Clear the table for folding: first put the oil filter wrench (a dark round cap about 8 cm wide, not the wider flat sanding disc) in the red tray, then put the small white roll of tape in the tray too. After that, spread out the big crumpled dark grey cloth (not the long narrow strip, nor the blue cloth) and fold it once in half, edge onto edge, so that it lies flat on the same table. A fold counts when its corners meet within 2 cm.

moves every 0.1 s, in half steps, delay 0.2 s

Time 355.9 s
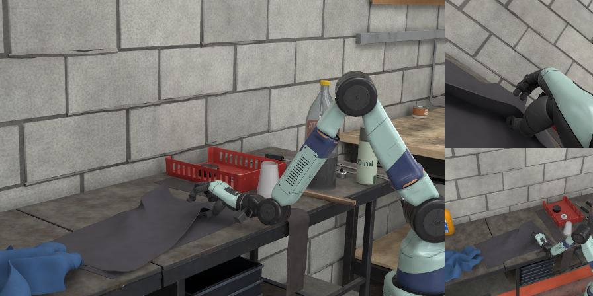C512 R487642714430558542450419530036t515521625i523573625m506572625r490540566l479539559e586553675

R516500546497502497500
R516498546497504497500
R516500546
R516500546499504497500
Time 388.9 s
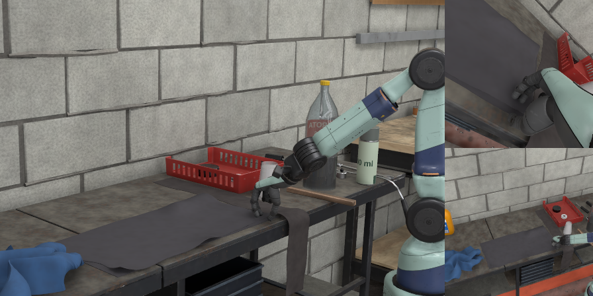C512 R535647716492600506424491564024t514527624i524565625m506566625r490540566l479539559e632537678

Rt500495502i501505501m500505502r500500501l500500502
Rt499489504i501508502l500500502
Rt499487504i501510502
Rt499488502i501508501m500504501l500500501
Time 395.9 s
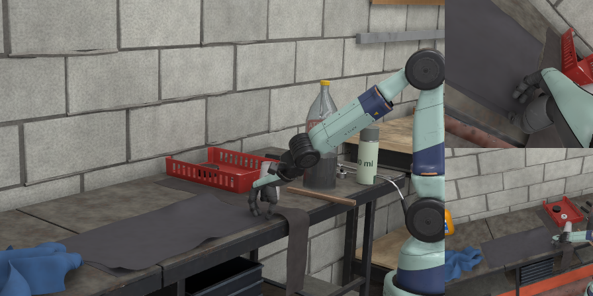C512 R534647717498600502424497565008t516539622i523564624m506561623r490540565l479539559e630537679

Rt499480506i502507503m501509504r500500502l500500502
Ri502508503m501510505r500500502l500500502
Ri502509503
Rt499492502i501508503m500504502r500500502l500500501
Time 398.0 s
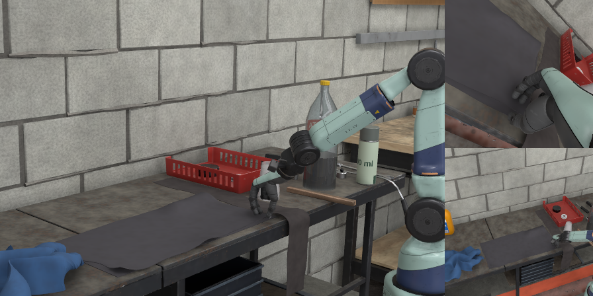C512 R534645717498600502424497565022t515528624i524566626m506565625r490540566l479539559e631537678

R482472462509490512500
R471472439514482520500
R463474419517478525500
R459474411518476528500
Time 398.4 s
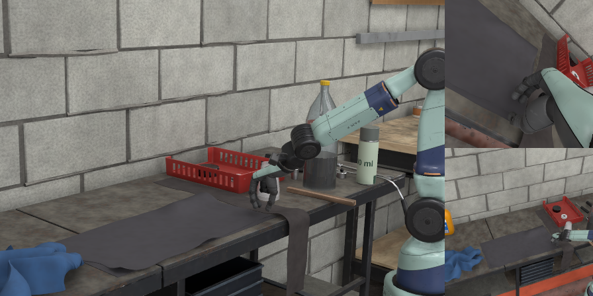C512 R533640715495600504423494563022t515528624i524565626m506565625r490540566l479539559e635536677

R462478415516476527500
R467480427515480524500
R478488450509486516500
hold
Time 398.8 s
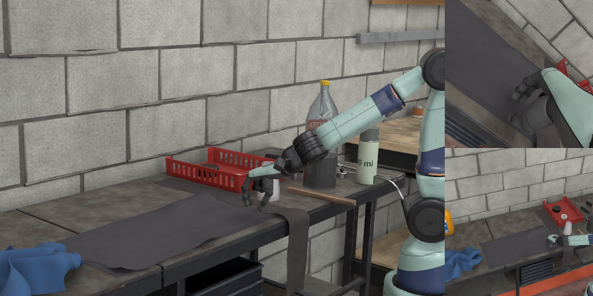C512 R525635701479597513417475550022t515528624i524565626m506565625r490540566l479539559e638536675

hold
hold
hold
R478496477500494500500
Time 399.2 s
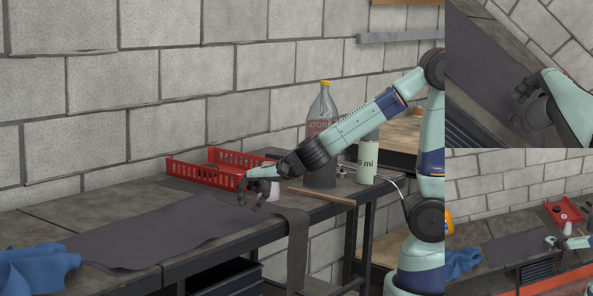C512 R523634696473595515416469546022t515528624i524565626m506565625r490540566l479539559e638536675

R458494451501488498500
R432492421499482496500
R419490406499478496500
R410488394498476495500
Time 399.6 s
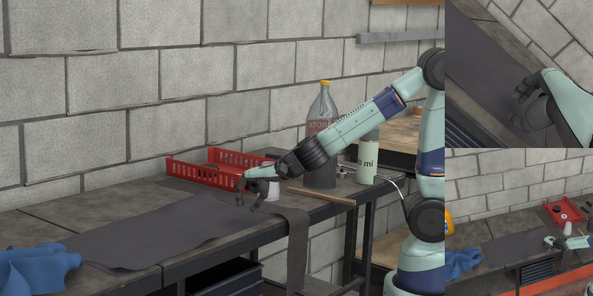C512 R520633694473595514415470544022t515528624i524565626m506565625r490540566l479539559e636536676

R407488391498474495500
R405488390498474495500
R405490390498474495500
R405494392499476497500
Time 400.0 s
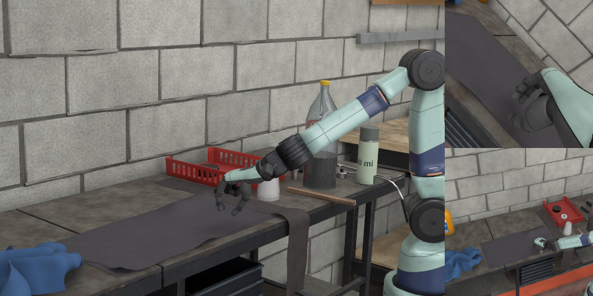C512 R505631675475596509409473531022t515528624i524565626m506565625r490540566l479539559e622538678

R406496393499476497500
R407500397498480499500
R409502398498480499500
R409506402500484500500
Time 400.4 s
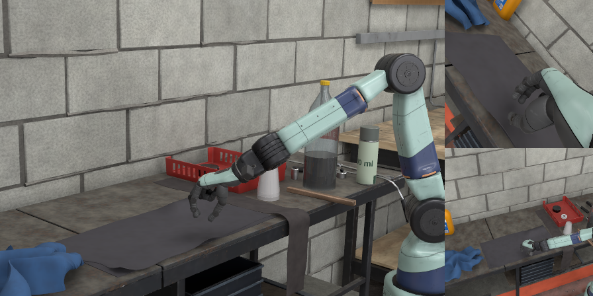C512 R489630658476597506405476519022t515528624i524565626m506565625r490540566l479539559e607542678

R409510402499484502500
R409512402499484502500
R409514402499484502500
R409514404500484500500
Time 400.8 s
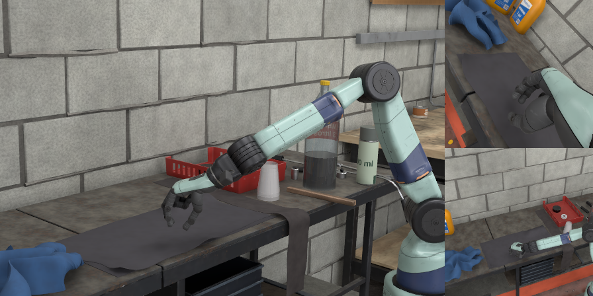C512 R477631644476597503403476511022t515528624i524565626m506565625r490540566l479539559e595547677

R412514407500484500500
R424512420499486502500
R440508436499490502500
R463506459499494502500
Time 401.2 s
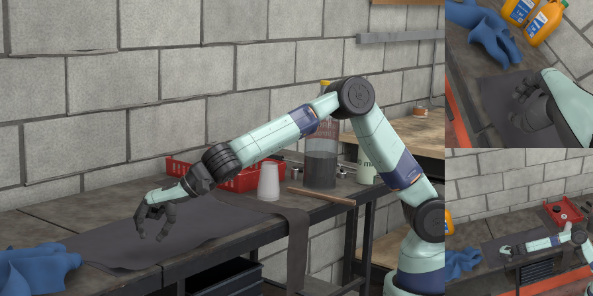C512 R462633628476597501403476502022t515528624i524565626m506565625r490540566l479539559e580558674

hold
hold
hold
hold
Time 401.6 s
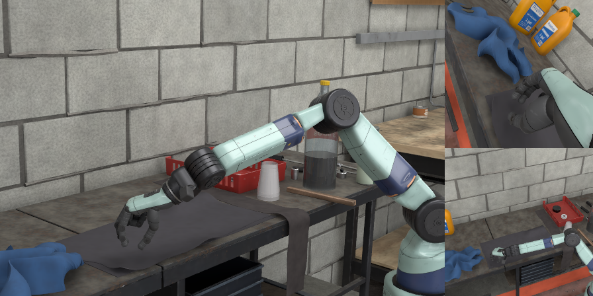C512 R454635620476597500403476497022t515528624i524565626m506565625r490540566l479539559e572565672

R485508499499500502500
R470514496499500504500
R458524494
R457526491499500504500
R461526490499500504500
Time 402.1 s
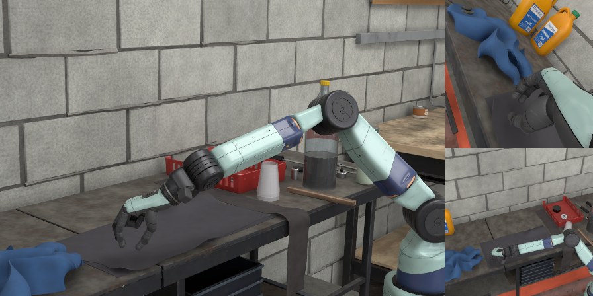C512 R452635620475597500403475498022t515528624i524565626m506565625r490540566l479539559e571566671

R468524489
R479524488499500504500
R489524488
R496522488
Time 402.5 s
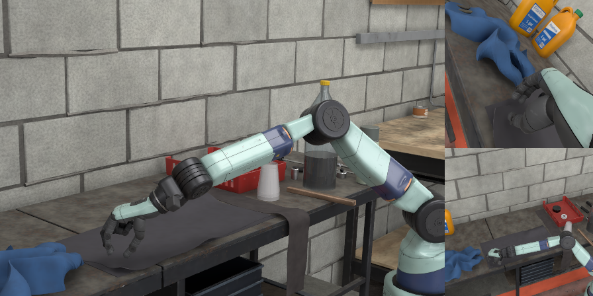C512 R445640618473596499404473498022t515528624i524565626m506565625r490540566l479539559e565573669

R500520487
R500518487
R500516487
R500516487
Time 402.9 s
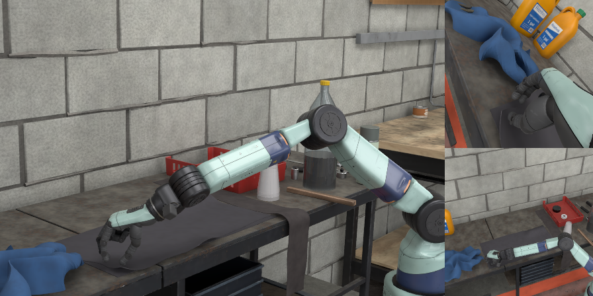C512 R444643616472596499404472498022t515528624i524565626m506565625r490540566l479539559e564574667

R500514489
R501510492
hold
Rt501500500
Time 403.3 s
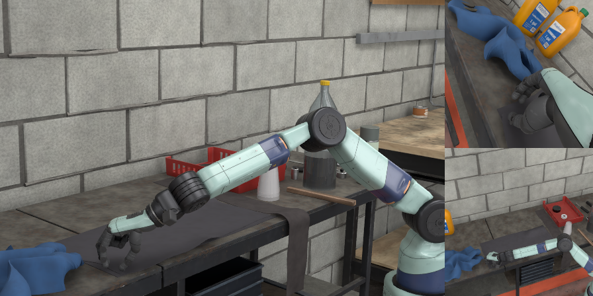C512 R444646614472596499404472498022t515528624i524565626m506565625r490540566l479539559e564575666

hold
hold
R500504500t502499501
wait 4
Rt502498501
hold
hold
R500494500t503497500
R500482500
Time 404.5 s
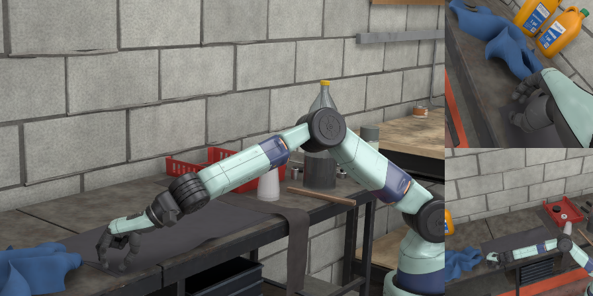C512 R444646614472596499404472498020t514530625i524565626m506565625r490540566l479539559e564575665

R500470500
R501464503t500499500e510488501
R504464508t498501500
R508464513
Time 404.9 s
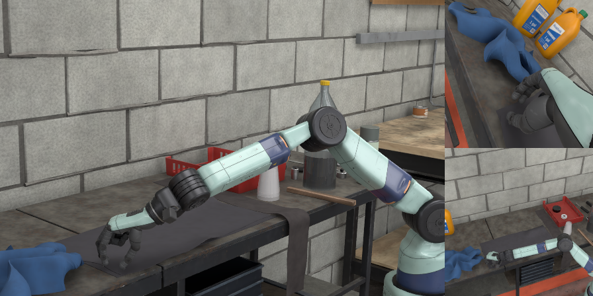C512 R444643614472596499404472498023t517527625i524565626m506565625r490540566l479539559e564575666

R517466525
R520468533
R518478528
hold
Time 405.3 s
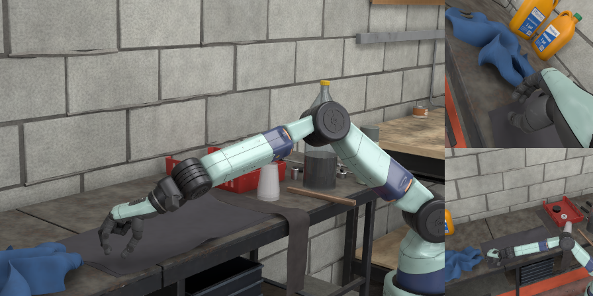C512 R446637616472596499404472498022t515528625i524565626m506565625r490540566l479539559e566572667

R504496508
hold
hold
hold
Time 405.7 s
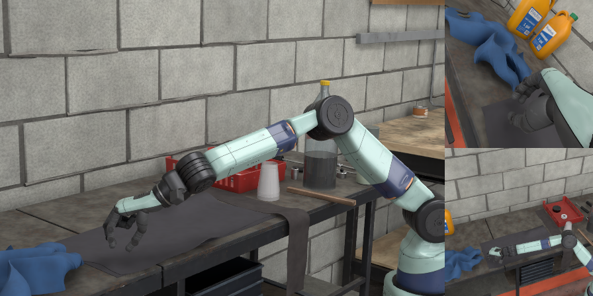C512 R448635619472596499404472498022t515528625i524565626m506565625r490540566l479539559e569568670

R486496521500496500500
R472494543500492500500
R460492566500488500500
R455492573500486500500
R452492576501486498500
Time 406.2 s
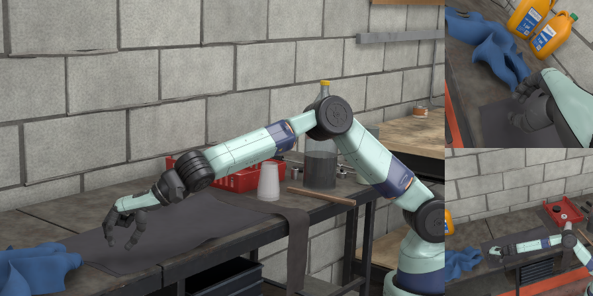C512 R445635623472596498404472495022t515528625i524565626m506565625r490540566l479539559e567570674

R452492574500486500500
R456494569500488500500
R463494561500490500500
R475496542
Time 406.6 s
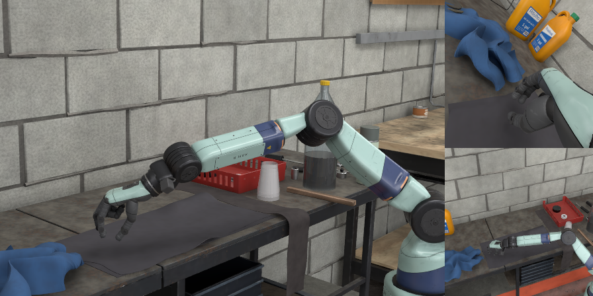C512 R438633634473596496405473488022t515528625i524565626m506565625r490540566l479539559e563576685

R486498523500496500500
hold
hold
hold
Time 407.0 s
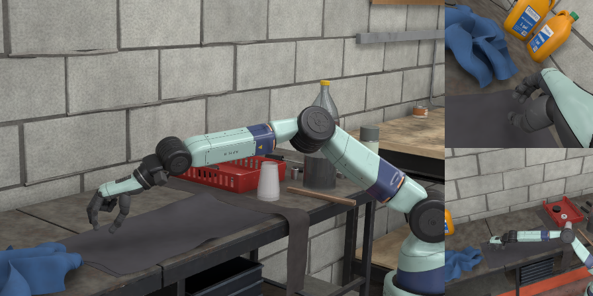C512 R434633641473596495405473484022t515528625i524565626m506565625r490540566l479539559e561580689

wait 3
R501500498
hold
hold
R510496531500506500500e516478508
R522494565500512500500
R533488605500520500500
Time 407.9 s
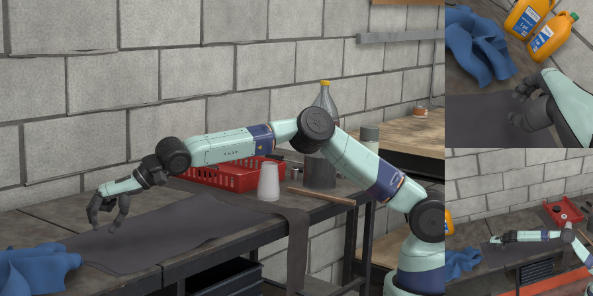C512 R434633641473596496405473484022t515528625i524565626m506565625r490540566l479539559e561580689

R541488625500524500500
R544486639500526500500
R545488643500526500500e561444537
R545488643500526500500
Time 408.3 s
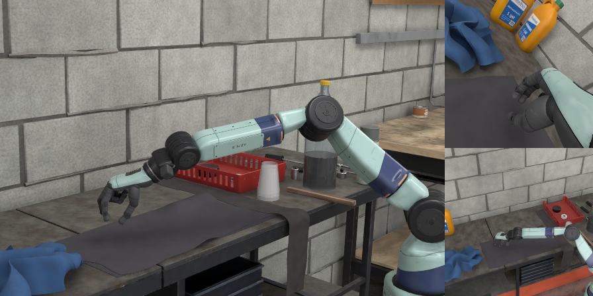C512 R439631657472596498404472494022t515528625i524565626m506565625r490540566l479539559e567573693

R545488643500526500500
R547490644500528500500
R548494640500526500500
R546500635501526498500
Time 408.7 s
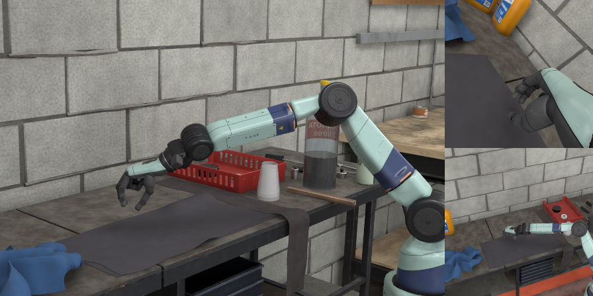C512 R446629680472596502404472508022t515528625i524565626m506565625r490540566l479539559e577564699

R544502628501522498500
R541506623501522498500e536480517
R542508621500520500500
R543512619500520500500
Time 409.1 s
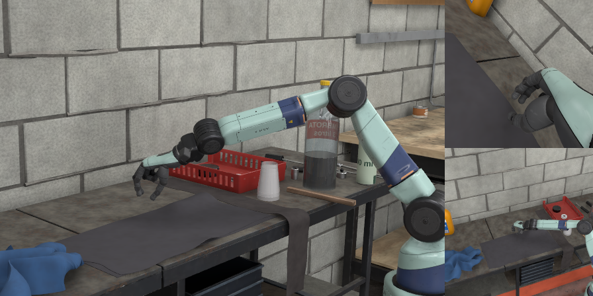C512 R454629702473596506406472521022t515528625i524565626m506565625r490540566l479539559e585559704

R545512620500520500500
R543514619500522500500
R543516617500520500500
R536518602500518500500
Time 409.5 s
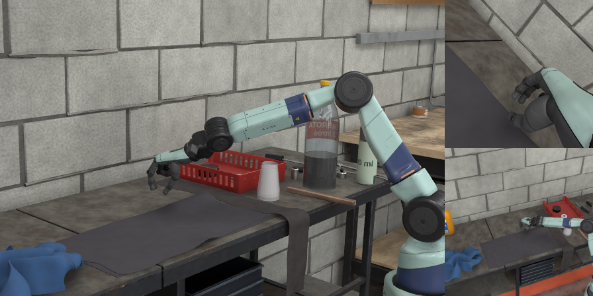C512 R461630721474596509409472532022t515528625i524565626m506565625r490540566l479539559e590557707

R529524580500514500500
R518534551e495502496
R512544527e485504488
R505544510e482506485
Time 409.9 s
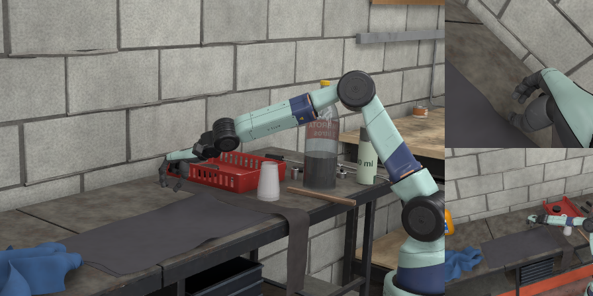C512 R466634737474596511413472540022t515528625i524565626m506565625r490540566l479539559e593556711

R501542503e481506487
R500538500e482506490
R500534500e482506490
R499532502e484506490
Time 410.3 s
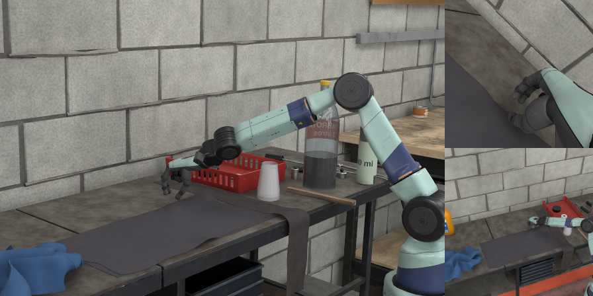C512 R467640739475596511413472541022t515528625i524565626m506565625r490540566l479539559e591557709

R500528500e485506488
Re488504492
R500510500
hold
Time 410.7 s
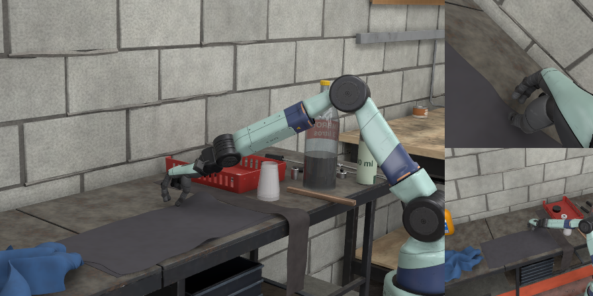C512 R467646739475596511413472541022t515528625i524565626m506565625r490540566l479539559e588558707

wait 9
Rt500499500
hold
hold
R500488500t500499500
R500474500
R500462500
R501456503
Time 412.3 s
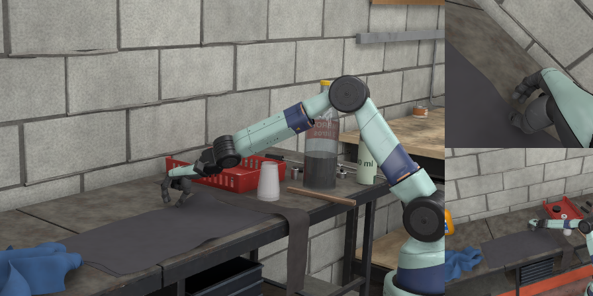C512 R467646739475596511413472541021t515529624i524565626m506565625r490540566l479539559e588558707

R506460506
R512466513t500501500
R526474528
R540482542
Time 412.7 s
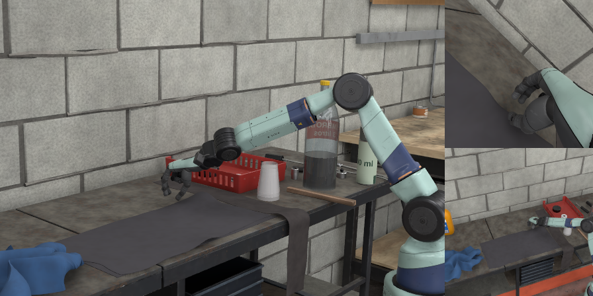C512 R468640740475596512413472541022t515528624i524565626m506565625r490540566l479539559e591557709

R551486554
R555490560
R554494557
R548494551
